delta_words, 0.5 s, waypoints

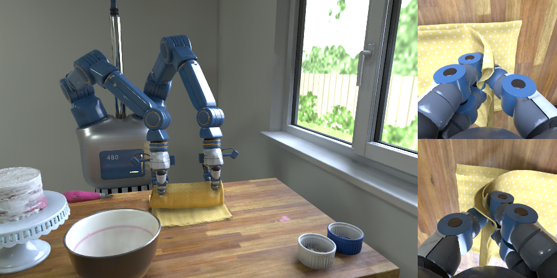R -151 371 884, 5 98 -20, -26 21 94, 0, tips 0 -7 117, 17 8 120, -15 10 121. L 18 372 927, 6 98 -20, 25 -20 -95, 0, tips 0 7 117, 16 -9 120, -16 -9 120. Camera 469, 0 23 97, 100 -1 0

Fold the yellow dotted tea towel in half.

R right 1 down 2 near 1 tipaway 0t500506496i499496498m500495498 L right 1 down 1 tipaway 0 open 1t500493496i499503499m501503498
